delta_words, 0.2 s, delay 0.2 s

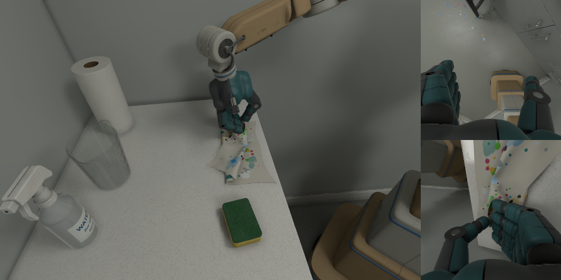R 69 467 579, 26 95 16, -96 26 -4, 4, tips 0 -16 179, 43 14 183, 14 14 183, -14 14 183, -43 14 183. L 481 428 -275, 0 100 0, -75 0 66, 156, tips 0 97 180, 43 -93 183, 14 -93 183, -14 -93 183, -43 -93 183. Camera 516, -4 70 72, 100 6 0

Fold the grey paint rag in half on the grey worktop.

R right 0 open 22t500489501i500511500m500510500r500510500l500511500
